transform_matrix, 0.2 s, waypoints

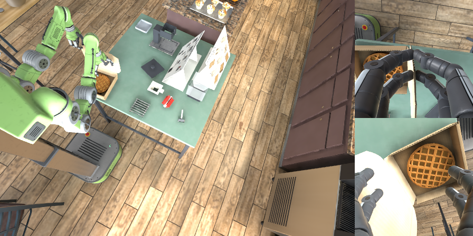R 516 -14 963, 0 1 -100, -96 28 0, 108, tips 18 -66 147, 18 58 147, -18 59 147, -18 -59 147. L 584 215 986, 1 0 -100, 99 11 1, 0, tips 18 4 145, 18 -5 145, -18 -5 145, -18 7 146. Base. Camera -22 -723 2064, 38 7 -92, 43 -89 11
right matrix: -0.281 -0.960 -0.001 0.516 -0.960 0.281 0.014 -0.014 -0.013 0.005 -1.000 0.963; gripper: 0.108; thumb: 0.018 -0.066 0.147; index: 0.018 0.058 0.147; middle: -0.018 0.059 0.147; ring: -0.018 -0.059 0.147
left matrix: -0.110 0.994 0.008 0.584 0.994 0.110 0.002 0.215 0.001 0.008 -1.000 0.986; gripper: 0.000; thumb: 0.018 0.004 0.145; index: 0.018 -0.005 0.145; middle: -0.018 -0.005 0.145; ring: -0.018 0.007 0.146
base: 0.000 0.000 0.000

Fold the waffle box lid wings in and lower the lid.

right matrix: -0.093 -0.996 -0.006 0.542 -0.996 0.093 0.010 -0.048 -0.009 0.007 -1.000 1.013; gripper: 0.078; thumb: 0.018 -0.051 0.147; index: 0.018 0.040 0.147; middle: -0.018 0.040 0.147; ring: -0.018 -0.042 0.147
left matrix: -0.110 0.994 0.020 0.585 0.994 0.110 0.003 0.215 0.001 0.020 -1.000 0.986; thumb: 0.018 -0.019 0.131; index: 0.018 0.028 0.122; middle: -0.018 0.028 0.122; ring: -0.018 -0.028 0.122
